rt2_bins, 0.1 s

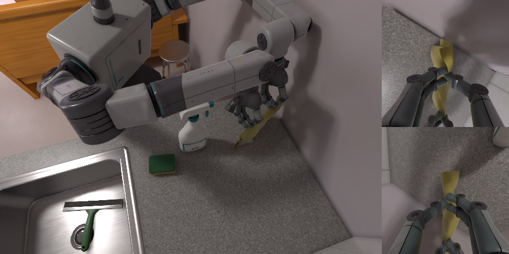R 691 -59 1046, 39 -14 -91, -85 32 -41, 0, tips 0 -4 146, 12 9 146, -12 9 146. L 734 57 1046, 38 -14 -91, 86 -32 40, 0, tips 0 9 145, 12 -4 146, -12 -4 146. Camera 664 -423 1602, -23 41 -88, 88 47 -1

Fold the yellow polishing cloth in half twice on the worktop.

0 122 130 129 125 123 128 255 128 128 128 128 128 128 128 128 128 122 130 129 126 122 130 255 128 128 128 128 128 128 128 128 128
